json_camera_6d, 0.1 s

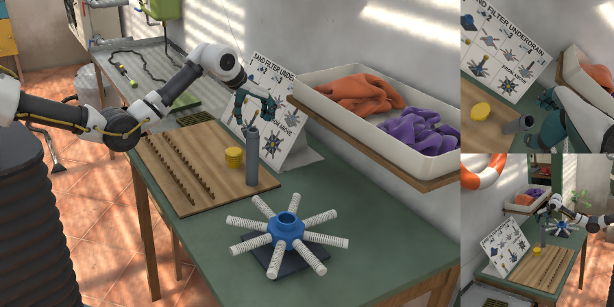R 63 -104 1290, 1 85 53, 89 -24 38, 62, tips 15 8 124, 21 85 125, 4 85 125, -13 86 121, -28 88 109. Base. Camera 832, -1 -85 -53
{"arm": {"position": [0.063, -0.104, 1.290], "rotation": [-0.447, -0.468, 0.762, 0.894, -0.240, 0.377], "gripper": 0.062, "thumb": [0.015, 0.008, 0.124], "index": [0.021, 0.085, 0.125], "middle": [0.004, 0.085, 0.125], "ring": [-0.013, 0.086, 0.121], "little": [-0.028, 0.088, 0.109]}, "base": [0.000, 0.000, 0.000]}

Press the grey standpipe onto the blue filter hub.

{"arm": {"position": [0.063, -0.104, 1.290], "rotation": [-0.455, -0.466, 0.759, 0.891, -0.242, 0.385], "gripper": 0.062, "thumb": [0.015, 0.009, 0.124], "index": [0.021, 0.085, 0.125], "middle": [0.004, 0.085, 0.125], "ring": [-0.013, 0.086, 0.121], "little": [-0.028, 0.088, 0.109]}, "base": [0.000, 0.000, 0.000]}
